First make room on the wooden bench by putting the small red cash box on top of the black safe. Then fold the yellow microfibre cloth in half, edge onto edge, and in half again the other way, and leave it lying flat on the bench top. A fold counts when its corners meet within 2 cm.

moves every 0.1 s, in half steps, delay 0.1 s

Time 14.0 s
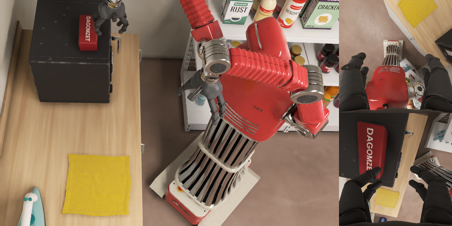C559 R484802517490599507596508529062t518461647i518539647m482538647r482461647e542765571 L560768416500600500426500567126t518574647i518426647m482426647r482574647e636739420

R606490461508470506500t500504500i500496500m500496500r500504500
R606490463510472508500t500505500
R608490463510470509500t500504500i500491499m500492499r500508499
R606488463508470508500t500501500i500499500m500499500r500501500
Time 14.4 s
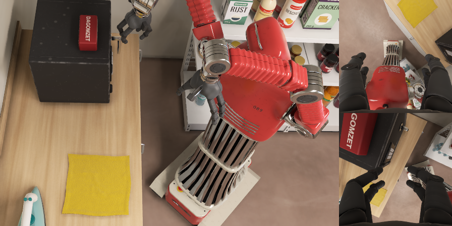C559 R507800509481597511586511549052t518466647i518534647m482533647r482466647e551762575 L560768416500600500426500567126t518574647i518426647m482426647r482574647e636739420

R606490463508470508500t500501500
R598490467508474506500i500503500
R586490468508476504500e517480487
R565492475506482504500e495492488
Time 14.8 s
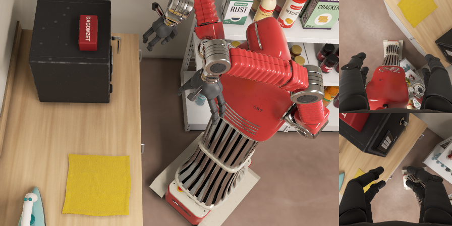C559 R528799502471595513573513567050t518467647i518533647m482532647r482467647e559757574 L560768416500600500426500567126t518574647i518426647m482426647r482574647e636739421

R541496484502488502500e492498494
R518498493e496498498
R508498498500498498500
hold
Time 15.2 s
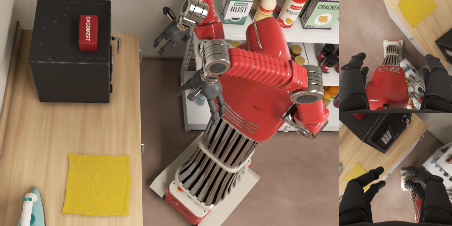C559 R535798499469594512568513572050t518467647i518533647m482532647r482467647e559755572 L560768416500600500426500567126t518574647i518426647m482426647r482574647e636739421

R500496500
hold
hold
R498498504
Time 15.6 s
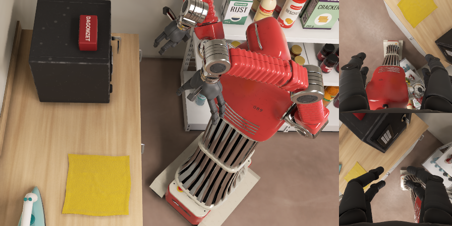C559 R535798499469594513568513572050t518467647i518533647m482532647r482467647e559755572 L560768416500600500426500567126t518574647i518426647m482426647r482574647e636739421

R496500508498502500500
R493502510496502498500
R491502514494502498500e499518516
R487502515494502498500e499522520
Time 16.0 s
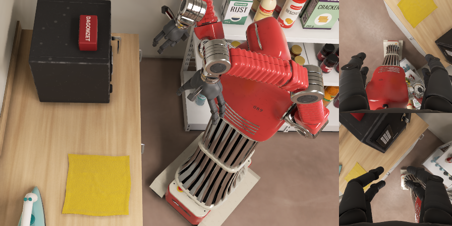C559 R534799501470595510569514571050t518467647i518533647m482532647r482467647e558758575 L560768416500600500426500567126t518574647i518426647m482426647r482574647e636739420

R487504517492502498500e495526522
R485508519492504498500e493532526
R483510521492504498500e491536526
R481512523490502495500e489542527
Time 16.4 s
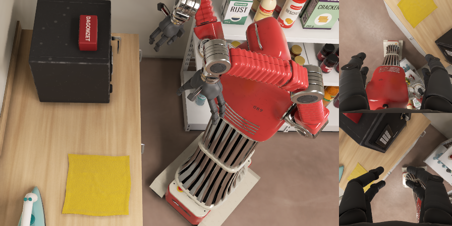C559 R531801504472596506571516569050t518467647i518533647m482532647r482467647e557762579 L560768416500600500426500567126t518574647i518426647m482426647r482574647e636739420

R479514521490502495500e486546529
R479520521490500495500e485548527
R479524519490500493500
R479526517490498493500
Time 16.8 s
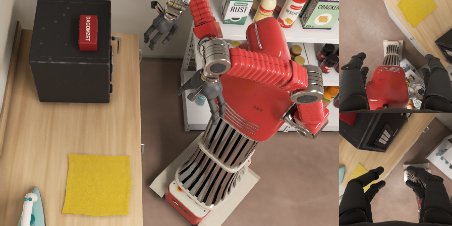C559 R527805508476597499572519567050t518467647i518533647m482532647r482467647e554772585 L560768416500600500426500567126t518574647i518426647m482426647r482574647e636739420

R479528513490498493500
R480530507490496495500e471562515
R480532501490494495500e466564508
R480534495490492493500e464564504
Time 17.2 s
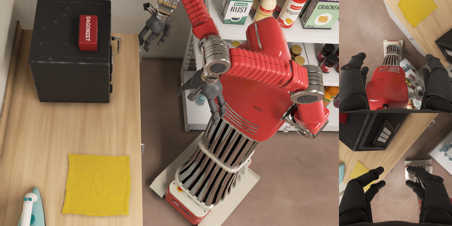C559 R522812510481598490571520568050t518467647i518533647m482532647r482467647e548785589 L560768416500600500426500567126t518574647i518426647m482426647r482574647e636739420

R481534489492490494500e462560500
R483536483494488496500e456560492
R485534477494486498500e453556482
R487532471496484498500e451552477
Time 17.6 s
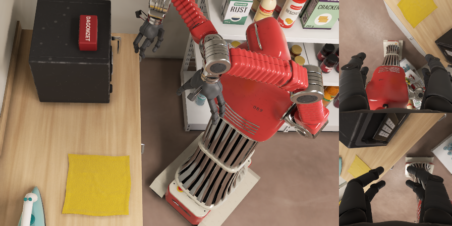C559 R518821506487598482565522573050t518467647i518533647m482532647r482467647e537802588 L560768416500600500426500567126t518574647i518426647m482426647r482574647e636739421

R490528465498482500500e451544473
R492526460498480502500e452538467
R492524456500480502500e446536459
R494520454502480504500e448526455
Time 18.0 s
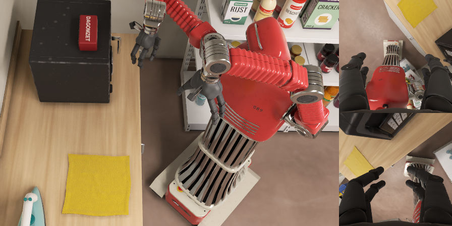C559 R516827498489597480554523581050t518467647i518533647m482532647r482467647e527810580 L560768416500600500426500567126t518574647i518426647m482426647r482574647e636739421

R496514452504478508500e452512454
R500510452505478510500e456506452
R502508452505478510500e457502446
R502504452505478512500e461494448 Le500500500
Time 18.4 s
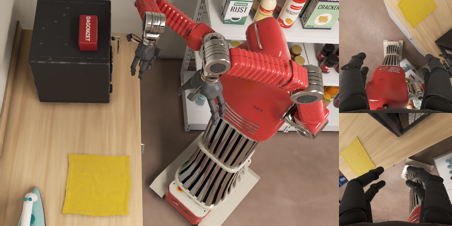C559 R515830488487597481541523588050t518467647i518533647m482532647r482467647e519812572 L560768416500600500426500567126t518574647i518426647m482426647r482574647e636739421

R502500456507480514500e468484450
R504496454509478518500e467474442
R504494456511480521500e471468444
R502494462511484519500e478466453
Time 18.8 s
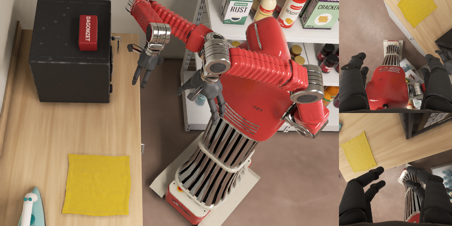C559 R515830479479597484524521595050t518467647i518533647m482532647r482467647e511810561 L560768416500600500426500567126t518574647i518426647m482426647r482574647e636739421

R502490468511484519500e482464457
R501488474511486519500e488460459
R501486476511488521500e492458464
R499486480509490520500e496462468
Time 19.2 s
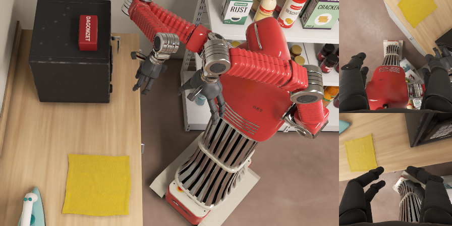C559 R515828472467594490511515598050t518467647i518533647m482532647r482467647e507801551 L560768416500600500426500567126t518574647i518426647m482426647r482574647e636739421

R499486484509490518500e497466472
R499486488509492518500e501462474
R499486490509494516500e503464476
R497484490509494516500e505464478
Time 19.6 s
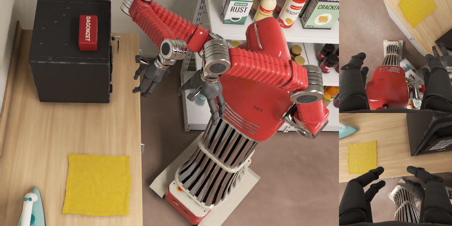C559 R514826469454589494503508600050t518467647i518533647m482532647r482467647e506793545 L560768416500600500426500567126t518574647i518426647m482426647r482574647e636739421

R496486494507496514500e507468484
R496486496507498512500e505472486
R498488498505498510500e507476486
R498488498505498510500e504480492
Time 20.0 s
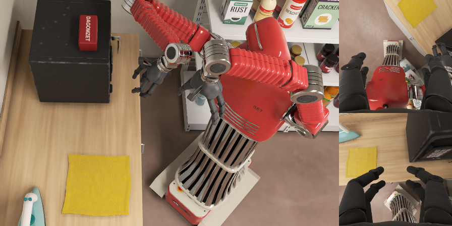C559 R513823467445584498500502600050t518467647i518533647m482532647r482467647e508785541 L560768416500600500426500567126t518574647i518426647m482426647r482574647e636739421

R498490498504498508500e504484494
R498492498502498506500
hold
hold
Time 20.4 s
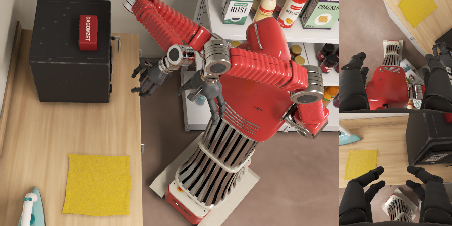C559 R512821467441581499498500600050t518467647i518533647m482532647r482467647e508783540 L560768416500600500426500567126t518574647i518426647m482426647r482574647e636739421

hold
hold
R498502496 L496506500502494500500t500497500i500503500m500503500r500497500
R493508488e502490494 L490518497504486502500t500494500i500506500m500506500r500494500e499504484
R485516479e505484490 L480536493506478502500t500491500i500509500m500509500r500491500e498508468
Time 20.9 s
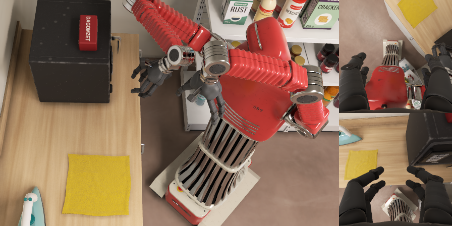C559 R512822466442581499498500600050t518467647i518533647m482532647r482467647e508783539 L559769416500600501424499565126t518572647i518428647m482428647r482572647e636739420

R481518473e499490484 L475546489506472504500t500490500i500510500m500510500r500490500e494512458
R478524467 L471554488508466504500t500490500i500511500m500511500r500489500e492516454
R474528465500500500500 L468556490510464505500t500493500i500511500m500511500r500489500e492518452
R472530461 L466558490510464505500t500495500i500511500m500511500r500489500e491522449
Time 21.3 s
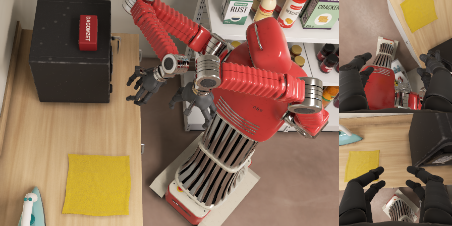C559 R506828459442581499499500600050t518467647i518533647m482532647r482467647e508781534 L552782414496600507410494544100t518559647i518442647m482442647r482558647e634743410

R472530461 L469556488508464504500t500495500i500511500m500511500r500489500e490524451
R474530461 L471556488508464504500t500494500i500511500m500511500r500489500
R472530463 L468558490508464504500t500493500i500511500m500511500r500489500
R474528463 L468556492508466504500t500492500i500511500m500511500r500488500
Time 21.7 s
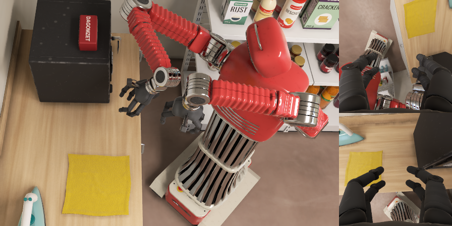C559 R501834451442581500499500600050t518467647i518533646m482532647r482467647e506782529 L546793412492599511403489521083t518553647i518454647m482454647r482546647e632746403

R474530463 L470558492510466505500t500491500i500512500m500512500r500488500
R474530461 L471556488510464505500t500491500i500505500m500505500r500495500
R472530461 L469556488508464504500t500491500i500505500m500505500r500495500
R472528461 L468556490508464504500t500491500e489520479
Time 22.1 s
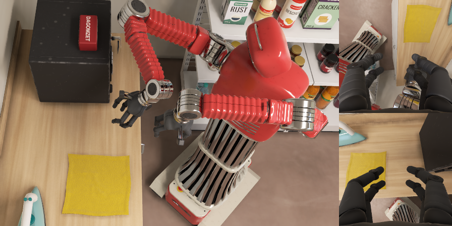C559 R495841442442581500499500600050t518467647i518533647m482532647r482467647e504785521 L539806409486598514401486494062t518542647i518464647m482464647r482536647e630749400

R472530463 L468558492508464506500t500495500
R474530461 L471558488510464507500t500495500
R476528461 L470554490510466505500t500496499i500507499m500507499r500494499
R474528463 L470558492508464504500t500498500i500501500m500501500r500499500
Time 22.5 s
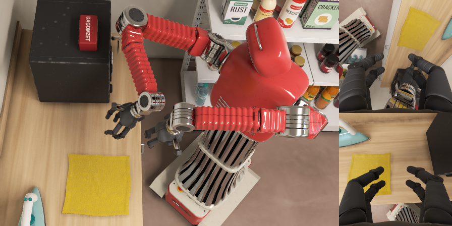C559 R488848434442581500499500600050t518467647i518533646m482532647r482467647e503787514 L532819407478596516407484467052t518535647i518466647m482466647r482533647e627753396

R472528463 L468556490508464504500t500499500r500501500e483524487
R472530463500500502500 L468558490508464504500e481528483
R474530461 L471556488508464504500e481528483
R474530461 L470556490508464504500e481530487
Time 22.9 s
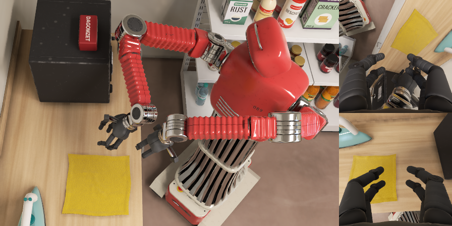C559 R482855425441581500499499600050t518467647i518533647m482532647r482467647e503790506 L524832405471595515420485443049t518533647i518468647m482468647r482533647e623759394

R474528463 L470554492510464505500e479532487
R474528463 L468556492508464504500e477534489
R472528461 L468556490508464506500e477534489
R472530461 L468558490508464506500e477540489
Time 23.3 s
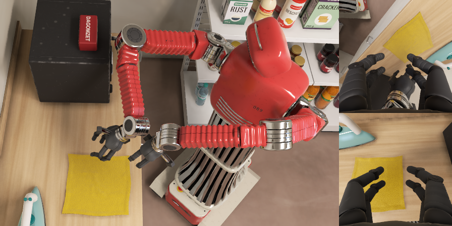C559 R476862417441581500499499600050t518467647i518533647m482533647r482467647e503794497 L517844403465593513438487422049t518533647i518468647m482468647r482533647e618765391

R474528463 L470556490508466504500e477542489
R476528463 L470556492508466504500e475546489
R474528463 L470554492510464505500e472546493
R474528463 L470556492510464505500e474548495
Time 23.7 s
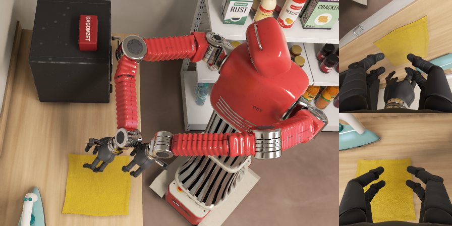C559 R469870407441581500499499600050t518467647i518533647m482533647r482467647e505800486 L509859400459591508464492407049t518533647i518468647m482468647r482533647e611777388

R476526465 L468556492508464504500e474550499
R480522469 L470554492508466504500e476550501
R481520473 L472552495508466504500e476552501
R487514479 L478540495506474504500e482544499
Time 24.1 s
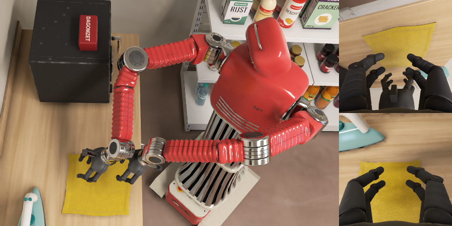C559 R465875400441581500499499600050t518467647i518533647m482533647r482467647e506804480 L503870398455589504486497401049t518533647i518468647m482468647r482533647e607786388

R489510485 L482528495504480504500e486536499
R493508490 L490518497502486502500e492526500
R494504492 L494512500502490502500e494518500
hold
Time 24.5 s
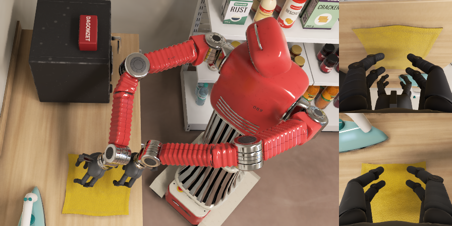C559 R462879397441581500499499600050t518467647i518533647m482533647r482467647e508807475 L500877397453588500501500400049t518533647i518468647m482468647r482533647e603795388

L500498500
hold
hold
hold
hold
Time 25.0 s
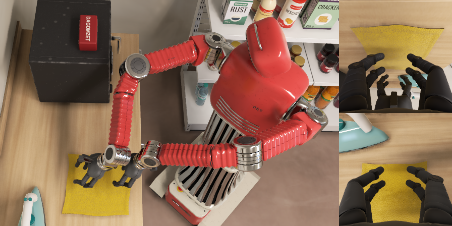C559 R462879397441581500499500600050t518467647i518533647m482533647r482467647e508807475 L499877397453588500501500400049t518533647i518468647m482468647r482533647e603795388

L502494502
hold
L502494502
hold
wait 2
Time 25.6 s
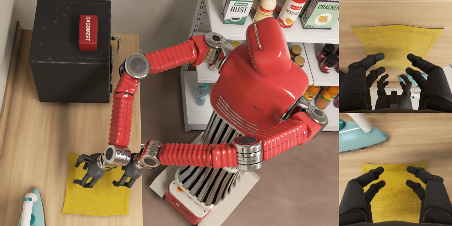C559 R462879397441581500499500600050t518467647i518533647m482533647r482467647e508807475 L499876397453588500501500400049t518533647i518468647m482468647r482533647e604795388

R482514501 L504520500e500518492
R462530498 L506544496e499536486
R454542498 L506558494e495548486
R456542498 L504554494498500500500e495550488
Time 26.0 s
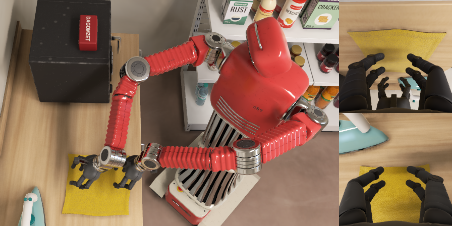C559 R455884396441581500499499600050t518467647i518533646m482533647r482467647e509812473 L500884396453588500501501400049t518533647i518468647m482468647r482533647e603801386

R470540500498500500500 L504544498e494544492
R486532501 L502532500e496532494
R494528502 L502528500e498532496
R500528502 L504528500e496532496
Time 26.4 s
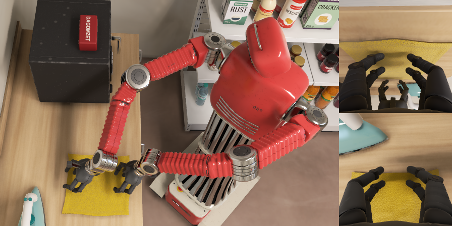C559 R451892396442581499499500600050t518467647i518533647m482533647r482467647e510817471 L500892395453588499501500400049t518533647i518468647m482468647r482533647e603807384

R502518500 L502516500
hold
L500504502
hold
Rt500502500i500498500m500499500r500502500 Lt500498500i500502500m500502500r500498500
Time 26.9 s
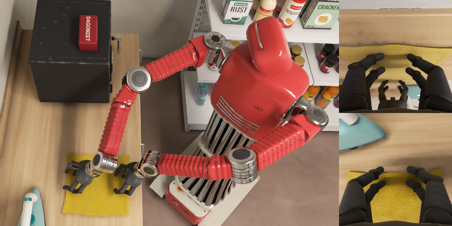C559 R451894396441581499499500600050t518467647i518533646m482533646r482467647e511819470 L501895395453588499501500400049t518533647i518467647m482468647r482533647e603811384

Rt500505500i500495500m500495500r500505500 Lt500495500i500505500m500505500r500495500
Rt500505500
Rt500505500i500495500r500505500 Lt500495500m500506500r500495500
Rt500505500i500495500m500495500r500505500 Lt500495500i500505500m500506500r500495500
R500504502t500505500i500495500r500505500 Lt500495500i500505500m500506500r500495500
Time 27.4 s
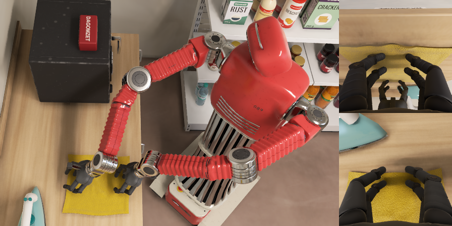C559 R451894396441581499499500600040t518472647i518529647m482531646r482470647e511819470 L501895395453588499501500400043t518529647i518470646m482472647r482529647e603811384

Rt500505500i500495500m500495500r500505500 Lt500495500m500506500r500495500
Rt500505500i500495500r500505500 Lt500495500i500505500m500506500r500495500
Rt500505500i500495500m500495500r500505500 Lt500495500i500505500m500506500r500495500
Rt500505500i500495500r500505500 Lt500495500m500506500r500495500
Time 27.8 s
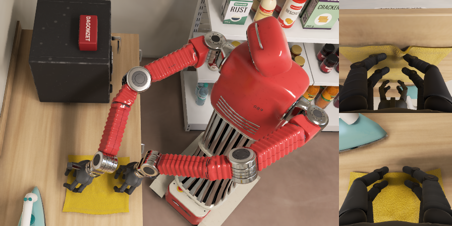C559 R451894396441581499499500600027t518480647i518522647m482528646r482475647e510819470 L501895395453588499501500400033t518523647i518473646m482480647r482522647e603811384

Rt500505500i500495500m500495500r500505500 Lt500494500i500505500m500506500r500495500
Rt500505500i500495500r500505500 Lt500494500m500506500r500495500
Rt500505500i500495500m500496500r500505500 Lt500494500i500504500m500506500r500495500
Rt500505500i500495500m500496500r500505500 Lt500494500i500504501m500506500r500495500
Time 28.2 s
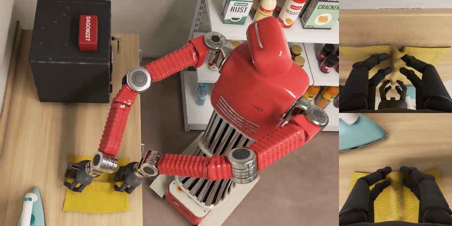C559 R451894396441581499499500600016t518485647i518517647m482525646r482479647e510819470 L501895395453588499501500400024t518517647i518477646m482486647r482517647e603811384

Rt500505500i500495500m500496500r500505500 Lt501494500i500504501m500506500r500495500
Rt500505500i500495500m500496500r500505500 Lt501494500i500505500m500506500r500495500
Rt500505500i500495500m500496500r500505500 Lt500494500i500506500m500506500r500495500
Rt500505500i500495500m500496500r500505500 Lt500494500i500506500m500506500r500494500
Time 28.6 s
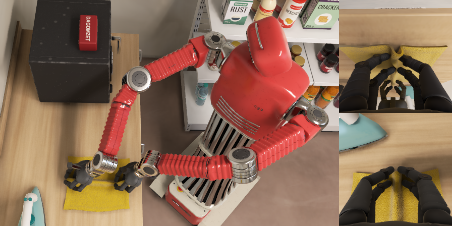C559 R451894396441581499499500600004t518491647i518512647m482522646r482483647e510819470 L501895396453588499501500400014t518510647i518480647m482493647r482512647e603811384

Rt500505500i500495500m500496500r500505500 Lt500494500i500505500m500507499r500494500
Rt500505500i500495500m500496500r500505500 Lt500494500i500506500r500492499
Rt500505499i500494499m500496500r500505500 Lt500494499i500506500m500506498r500491498
Ri500492499m500496500r500505500 Lt500498499i500502500r500494498
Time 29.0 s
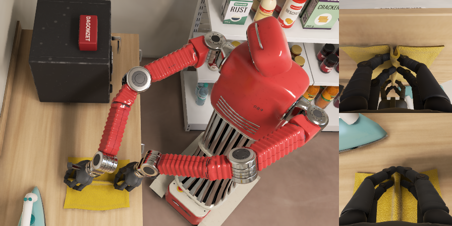C559 R451894396441581499499500600000t518496648i518508648m482519646r482489647e510819470 L501895395453588499501500400004t518504648i518484647m482494649r482510649e603811384

Rt500504499m500496501r500505500 Lt500486493i500519492m500522488r500478489
Rm500496500r500505500 Lt501476485i500534481m500537475r500463476
Rm500496500r500505500 Lt501469478i500543471m500546463r500454465
Rm500495500r500505500 Li500542472m500545464r500455466
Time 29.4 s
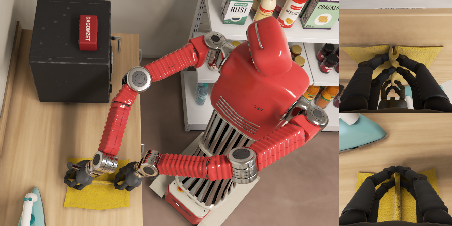C559 R451894396441581499499500600000t518495648i518507649m482516647r482493647e510819470 L501895395453588499501500400002t518503647i518485647m482495649r482509648e603811384

Rr500506500 Lt500470479m500542466r500459468
Rm500494500 Li500542473
Rt500511495i500485493m500490496r500510495
Rt500522488i500469482m500474487r500526484
Rt500531480i500456468m500461475r500538471
Rt500532477i500454464m500458472r500540468
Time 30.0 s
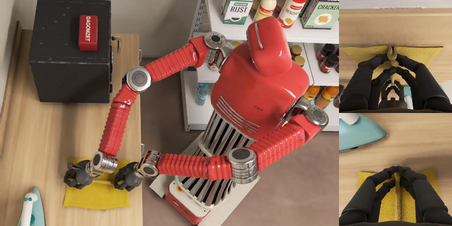C559 R451894396441581499499500600000t518497648i518507649m482515647r482496647e510819470 L501895395453588499501500400001t518502647i518485646m482497647r482506647e603811384

Rm500459473
Rt500531478r500539469
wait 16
R500500504 L502500502
R499478514502500500500 L501480512504500498500
R499454528504500500500 L501454526508500498500
R500434544 L500434544510500501500
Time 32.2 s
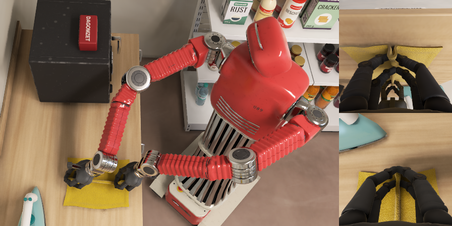C559 R451892397441581500499499600000t518498647i518507649m482514646r482497646e509816473 L500893397454589501501502400001t518502647i518485646m482497647r482506647e603808383

R501432556504500500500 L501432556508500500500
R499440566 L499442566508500500500
R496448572504500500500 L498450572510500501500
R496454576504500500500 L498454574510500501500
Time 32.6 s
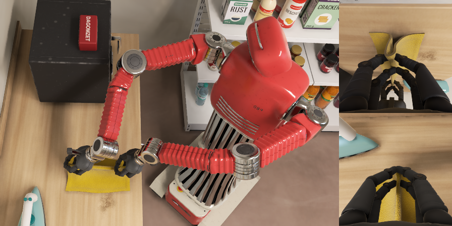C559 R451880408441581501499497600000t518498647i518507649m482514646r482497646e504808483 L500881407453588506502507400001t518502647i518485646m482497647r482506647e603802385

R498454576504500498500 L498454574508500500500
R498452576504500498500 L498452576508502500500
R498454574 L500456574508502500500
R498456574504502500500 L498456574510500501500
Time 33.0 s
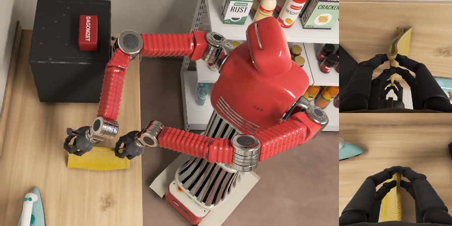C559 R450871424441581503498495600000t518498647i518507649m482514646r482497646e501802500 L500872423453588512501514401001t518502647i518485646m482497647r482506647e602797390

R500458570504502500500 L498460570508500500500
R499466556504500500500 L499466554506500500500
R498476540 L500476538504500500500
R499486520 L501486520504500500500
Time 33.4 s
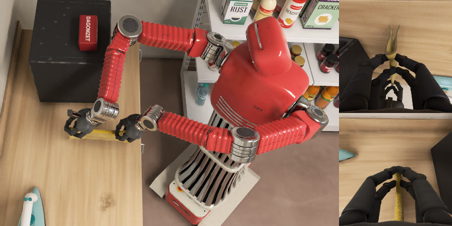C559 R449863438441581505498493600000t518498647i518507649m482514646r482497646e500798514 L499864437453587516501519402001t518502647i518485646m482497647r482506647e600793395

hold
hold
hold
hold
